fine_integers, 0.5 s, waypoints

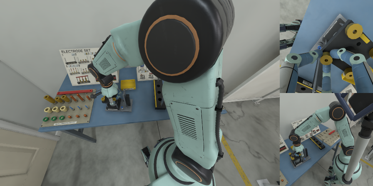R 395 204 1008, 0 0 -100, 95 -30 0, 19, tips 0 -17 146, 14 9 146, -16 10 147. Base. Head -24 54. Camera 39 181 1520, 53 -24 -81, -41 -91 0
39539,20444,100785,-25324,-18570,22,1907,0,-1720,14636,1436,883,14634,-1563,997,14662,0,0,0,-4194,9485

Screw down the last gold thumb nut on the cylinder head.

39537,20443,100787,-25305,-18601,16,3707,0,-2731,14667,2341,1389,14678,-2341,1434,14704,9,7,3,-4192,9485
